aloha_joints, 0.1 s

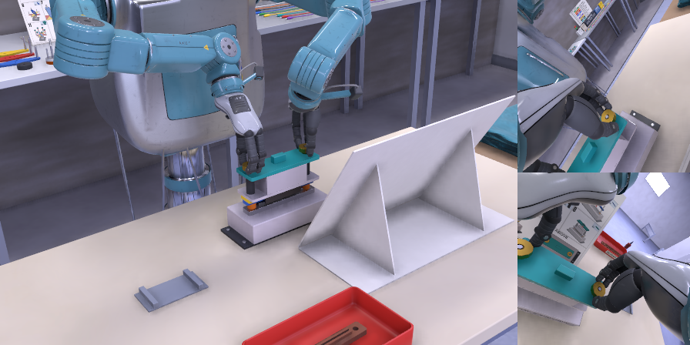R joints 94 24 -106 123 47 -92 116, 421 -71 160, 0 1 -100, 98 -21 0, 26, tips 11 24 124, 25 66 126, 6 65 125. L joints 92 5 -103 65 116 -107 -142, 418 71 158, 0 1 -100, 92 -39 -1, 26, tips 18 -24 125, 25 -65 126, 5 -64 126. Torso joints 380. Base. Camera 1405 -694 713, -75 49 -44, 56 83 -3
[1.613, 0.079, -1.804, 1.138, 2.031, -1.869, -2.476, 0.27, 0.018, -0.024, 0.125, 0.025, -0.065, 0.126, 0.005, -0.064, 0.126, 1.648, 0.411, -1.849, 2.140, 0.826, -1.603, 2.021, 0.27, 0.011, 0.024, 0.124, 0.025, 0.066, 0.126, 0.006, 0.065, 0.125, 0.380, 0.000, 0.000, 0.000]

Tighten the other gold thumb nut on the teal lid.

[1.626, 0.088, -1.794, 1.152, 2.037, -1.877, -2.464, 0.38, 0.017, -0.017, 0.125, 0.024, -0.074, 0.126, 0.005, -0.073, 0.125, 1.660, 0.414, -1.836, 2.147, 0.844, -1.611, 2.016, 0.38, 0.013, 0.017, 0.124, 0.025, 0.074, 0.126, 0.006, 0.073, 0.125, 0.380, 0.000, 0.000, 0.000]
